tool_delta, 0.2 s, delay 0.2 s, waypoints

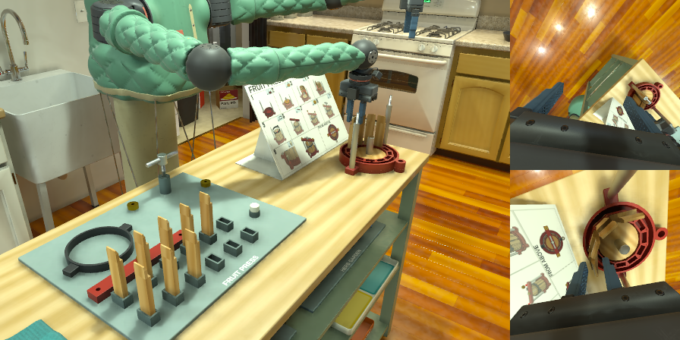R 325 482 1323, -1 100 1, 77 1 -64, 28. L 554 252 1601, 0 100 0, -16 0 -99, 110. Base. Camera 615, 0 45 89, 100 0 0

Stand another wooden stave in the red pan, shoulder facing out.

R498499462499500500500 L500501500500499501500 B500500500
